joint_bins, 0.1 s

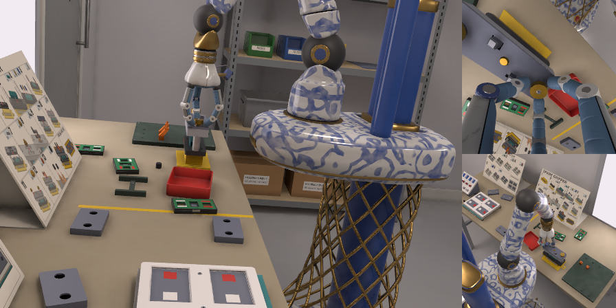R joints 30 16 29 137 -16 30 -83, 364 -16 123, -1 0 -100, -9 100 0, 30, tips 0 -23 147, 20 11 147, -20 11 146. Torso joints 577. Base. Camera 570 1261 426, -22 -93 -29, -97 20 12

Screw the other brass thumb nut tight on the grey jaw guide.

136 130 138 128 121 129 91 53 128 128 128 128 128 128 128 128 128 128 128 128 128
